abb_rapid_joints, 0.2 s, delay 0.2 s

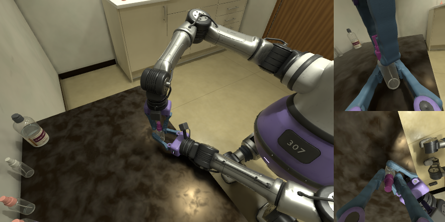R joints 115 47 -120 88 -72 80 165, 538 -318 86, 0 0 -100, -77 63 0, 22. L joints 76 -16 -107 55 127 13 141, 543 -323 38, 42 -90 -15, -91 -42 1, 21. Torso joints 65. Camera 702 32 578, -34 -60 -73, -86 51 -1
T_ROB_R: MoveAbsJ [115.1,46.7,-119.7,88.4,-72.3,80.1,164.9], vmax, fine, tool0;
T_ROB_R: g_MoveTo 22.1;
T_ROB_L: MoveAbsJ [75.7,-16.0,-106.6,54.8,126.9,12.6,141.1], vmax, fine, tool0;
T_ROB_L: g_MoveTo 20.9;
Set_torso [64.5];

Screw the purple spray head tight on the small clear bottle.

T_ROB_R: MoveAbsJ [115.7,46.4,-120.9,88.3,-72.0,79.2,163.5], vmax, fine, tool0;
T_ROB_R: g_MoveTo 32.0;
T_ROB_L: MoveAbsJ [76.0,-16.1,-107.4,55.2,128.0,13.7,140.5], vmax, fine, tool0;
T_ROB_L: g_MoveTo 0.0;
